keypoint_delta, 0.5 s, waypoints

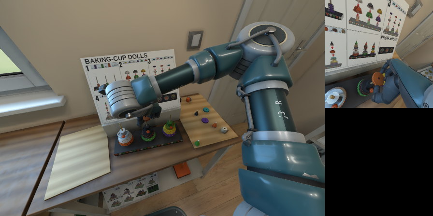R -68 355 307, -9 99 5, 51 0 86, 22, tips 16 21 107, 16 72 108, 6 43 68, -10 42 60, -21 40 55. Base. Head -14 43. Camera 1282, 0 69 73, 100 0 0

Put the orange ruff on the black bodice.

R501506498502501503497501496t500503499i500497499m500500500r500500499l500500500 B500500500
